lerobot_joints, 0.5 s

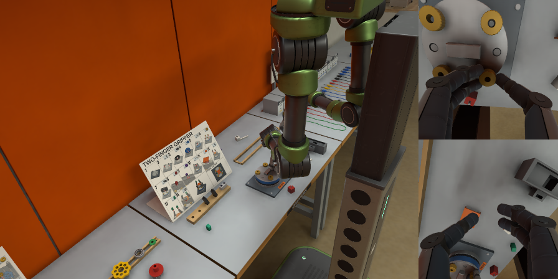R joints 32 -18 102 38 -68 108, 362 -320 921, 0 0 -100, -86 -51 0, 27, tips 0 -23 146, 12 21 146, -12 22 146. L joints -47 -5 83 33 -53 121, 303 -90 877, 0 2 -100, -2 -100 -2, 16, tips 0 18 145, 12 -15 146, -12 -15 146. Torso joints 844. Base. Camera -293 983 1883, 57 -60 -56, -76 -64 -10
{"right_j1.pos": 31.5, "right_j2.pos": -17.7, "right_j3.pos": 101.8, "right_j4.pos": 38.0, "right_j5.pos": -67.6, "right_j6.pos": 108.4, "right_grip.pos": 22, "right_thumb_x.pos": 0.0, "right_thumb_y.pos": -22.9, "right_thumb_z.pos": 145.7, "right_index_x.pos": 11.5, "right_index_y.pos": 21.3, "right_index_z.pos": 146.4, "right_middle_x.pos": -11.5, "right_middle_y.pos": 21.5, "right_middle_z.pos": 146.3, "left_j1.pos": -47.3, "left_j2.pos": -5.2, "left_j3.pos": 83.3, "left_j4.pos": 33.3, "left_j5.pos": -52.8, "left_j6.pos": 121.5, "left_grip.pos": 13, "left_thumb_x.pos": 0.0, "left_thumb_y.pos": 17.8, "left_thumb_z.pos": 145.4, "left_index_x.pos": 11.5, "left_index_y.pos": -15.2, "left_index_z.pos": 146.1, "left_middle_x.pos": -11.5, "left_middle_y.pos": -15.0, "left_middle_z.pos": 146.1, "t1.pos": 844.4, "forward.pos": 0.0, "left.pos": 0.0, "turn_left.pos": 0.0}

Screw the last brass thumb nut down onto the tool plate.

{"right_j1.pos": 31.5, "right_j2.pos": -17.7, "right_j3.pos": 101.8, "right_j4.pos": 38.0, "right_j5.pos": -67.6, "right_j6.pos": 108.4, "right_grip.pos": 21, "right_thumb_x.pos": 0.0, "right_thumb_y.pos": -22.2, "right_thumb_z.pos": 145.6, "right_index_x.pos": 11.5, "right_index_y.pos": 21.1, "right_index_z.pos": 146.7, "right_middle_x.pos": -11.5, "right_middle_y.pos": 21.3, "right_middle_z.pos": 146.2, "left_j1.pos": -45.3, "left_j2.pos": 8.0, "left_j3.pos": 67.9, "left_j4.pos": 34.0, "left_j5.pos": -97.7, "left_j6.pos": 57.5, "left_grip.pos": 1, "left_thumb_x.pos": 0.0, "left_thumb_y.pos": 9.4, "left_thumb_z.pos": 142.7, "left_index_x.pos": 11.5, "left_index_y.pos": -10.4, "left_index_z.pos": 144.5, "left_middle_x.pos": -11.5, "left_middle_y.pos": -10.2, "left_middle_z.pos": 144.5, "t1.pos": 844.3, "forward.pos": 0.0, "left.pos": 0.1, "turn_left.pos": 0.0}
